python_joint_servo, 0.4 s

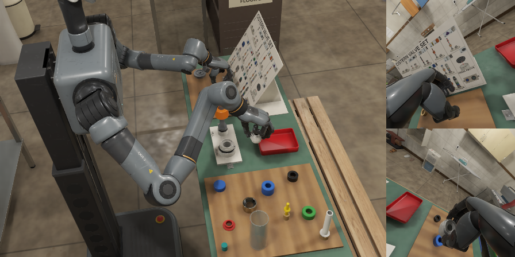R joints 26 37 -36 120 14 -95 61, 559 -156 235, 1 -1 -100, 98 -21 1, 33, tips 16 21 123, 26 70 125, 6 69 124, -14 43 56. L joints 1 37 -24 122 4 -83 56, 509 253 144, -1 -1 -100, -94 -33 1, 34, tips 17 -21 123, 26 -72 125, 6 -72 124, -13 -40 67. Torso joints 778. Base. Camera 283 -1166 1310, 4 71 -70, 99 -14 -8
right.servo_j([0.453, 0.650, -0.622, 2.098, 0.249, -1.665, 1.067])
right.gripper.move(0.033)
right.move_thumb(0.016, 0.021, 0.123)
right.move_index(0.026, 0.070, 0.125)
right.move_middle(0.006, 0.069, 0.124)
right.move_ring(-0.014, 0.043, 0.056)
left.servo_j([0.022, 0.639, -0.426, 2.130, 0.075, -1.445, 0.973])
left.gripper.move(0.034)
left.move_thumb(0.017, -0.021, 0.123)
left.move_index(0.026, -0.072, 0.125)
left.move_middle(0.006, -0.072, 0.124)
left.move_ring(-0.013, -0.040, 0.067)
torso.move(0.778)
base.move(0.000, 0.000, 0.000)

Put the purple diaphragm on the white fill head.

right.servo_j([0.575, 0.495, -0.775, 2.125, 0.216, -1.779, 1.089])
right.gripper.move(0.018)
right.move_thumb(0.019, 0.046, 0.116)
right.move_index(0.025, 0.055, 0.121)
right.move_middle(0.006, 0.057, 0.120)
right.move_ring(-0.013, 0.043, 0.056)
left.servo_j([-0.041, 0.675, -0.331, 1.918, 0.094, -1.225, 0.985])
left.gripper.move(0.035)
